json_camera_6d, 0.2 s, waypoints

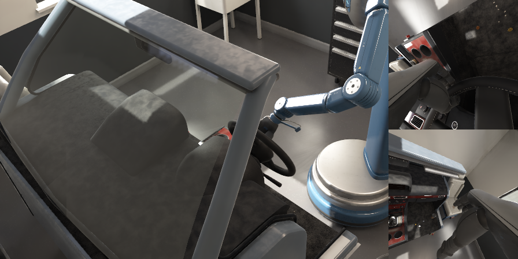R 49 -803 2019, 14 74 66, -99 6 13, 136, tips 21 -15 175, 30 148 177, 6 149 178, -18 150 173, -40 147 146. L 280 113 2132, -64 70 -32, 18 -27 -95, 18, tips 21 -48 175, 30 -86 177, 6 -87 177, -18 -86 172, -39 -88 155. Camera 2513, -13 -74 -66
{"right": {"position": [0.049, -0.803, 2.019], "rotation": [-0.058, 0.671, -0.739, -0.989, 0.062, 0.134], "gripper": 0.136, "thumb": [0.021, -0.015, 0.175], "index": [0.030, 0.148, 0.177], "middle": [0.006, 0.149, 0.178], "ring": [-0.018, 0.150, 0.173], "little": [-0.040, 0.147, 0.146]}, "left": {"position": [0.280, 0.113, 2.132], "rotation": [0.751, 0.659, -0.043, 0.179, -0.266, -0.947], "gripper": 0.018, "thumb": [0.021, -0.048, 0.175], "index": [0.030, -0.086, 0.177], "middle": [0.006, -0.087, 0.177], "ring": [-0.018, -0.086, 0.172], "little": [-0.039, -0.088, 0.155]}}

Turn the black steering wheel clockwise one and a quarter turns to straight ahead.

{"right": {"position": [0.049, -0.804, 2.019], "rotation": [-0.057, 0.670, -0.740, -0.989, 0.062, 0.133], "gripper": 0.136, "thumb": [0.021, -0.015, 0.175], "index": [0.030, 0.148, 0.177], "middle": [0.006, 0.149, 0.178], "ring": [-0.018, 0.150, 0.173], "little": [-0.040, 0.147, 0.146]}, "left": {"position": [0.329, 0.148, 2.123], "rotation": [0.743, 0.556, -0.373, -0.089, -0.470, -0.878], "gripper": 0.003, "thumb": [0.024, -0.073, 0.166], "index": [0.029, -0.072, 0.172], "middle": [0.006, -0.081, 0.174], "ring": [-0.017, -0.082, 0.171], "little": [-0.039, -0.088, 0.155]}}
